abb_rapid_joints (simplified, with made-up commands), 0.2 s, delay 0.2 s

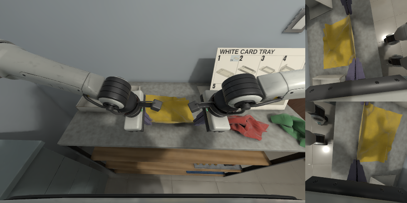R joints 118 49 -125 134 -101 66 -4, 386 -196 945, 26 -1 -97, 97 -3 26, 2. L joints 108 27 -113 125 -104 55 10, 389 18 944, 25 -26 -93, -96 2 -26, 2. Torso joints 388. Base. Head 0 49. Camera 148 0 1354, 66 0 -75, 0 -100 0
T_ROB_R: MoveAbsJ [118.4,49.1,-125.1,134.2,-101.2,66.5,-3.6], v10, fine, tool0;
T_ROB_R: g_MoveTo 1.8;
T_ROB_L: MoveAbsJ [107.9,27.3,-113.5,125.2,-104.0,55.4,9.7], v10, fine, tool0;
T_ROB_L: g_MoveTo 1.8;
Set_torso [388.0];
Set_base [0.0,0.0,0.0];
Set_head [0.0,48.6];

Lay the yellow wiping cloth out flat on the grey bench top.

T_ROB_R: MoveAbsJ [114.7,50.3,-124.8,139.3,-106.5,68.1,1.9], v150, fine, tool0;
T_ROB_R: g_MoveTo 2.9;
T_ROB_L: MoveAbsJ [106.9,26.5,-115.3,129.8,-109.2,55.4,16.6], v100, fine, tool0;
T_ROB_L: g_MoveTo 0.0;
Set_torso [383.4];
Set_base [-0.1,0.0,0.0];
Set_head [0.2,48.5];
